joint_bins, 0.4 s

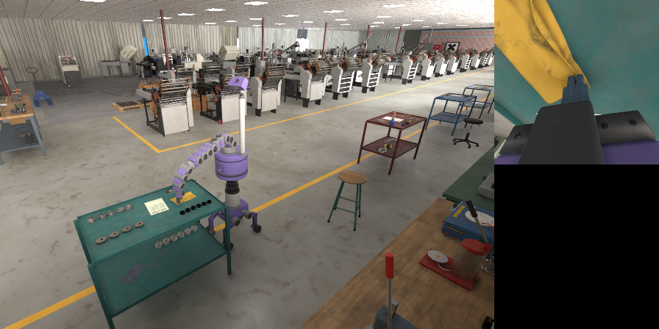R joints -22 33 3 1 -15 28 -143, 702 141 20, -3 -29 -96, 30 91 -28, 1. Torso joints 153. Base. Camera 1516 1916 1256, -61 -67 -43, -74 67 0

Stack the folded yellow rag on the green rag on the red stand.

128 128 128 127 128 129 128 39 128 128 128 128
